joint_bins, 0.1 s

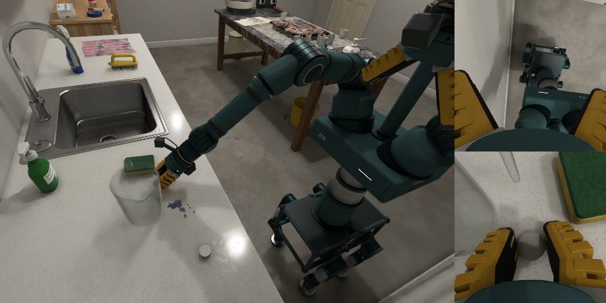R joints -21 74 -36 67 -25 4 51, 811 -145 33, 70 -12 -71, -21 -98 -4, 27. L joints -11 10 3 83 -20 91 14, 488 212 450, 0 0 -100, 0 -100 0, 87. Torso joints 180. Camera 854 378 609, -34 -66 -67, -91 41 6

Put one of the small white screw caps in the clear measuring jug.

123 117 130 142 124 124 123 62 128 128 128 128 128 128 128 254 128
